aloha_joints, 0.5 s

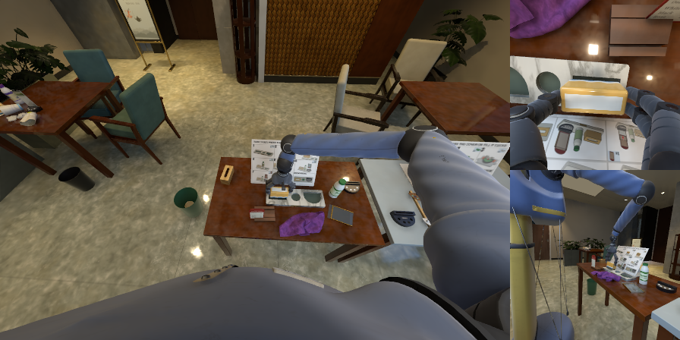R joints 70 30 -104 99 -69 -20 66, 652 -104 848, -1 0 -100, -3 100 0, 104, tips 0 -66 176, 15 61 178, -15 61 178. Torso joints 934. Base. Camera 132 -1 1741, 59 5 -80, 8 -100 0
[1.230, 0.524, -1.819, 1.727, -1.201, -0.355, 1.148, 0.68, 0.000, -0.066, 0.176, 0.015, 0.061, 0.178, -0.015, 0.061, 0.178, 0.934, 0.000, 0.000, 0.000]

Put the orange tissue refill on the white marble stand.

[1.218, 0.519, -1.819, 1.735, -1.200, -0.393, 1.169, 0.58, 0.000, -0.038, 0.175, 0.015, 0.038, 0.177, -0.015, 0.040, 0.178, 0.935, 0.000, 0.000, 0.000]
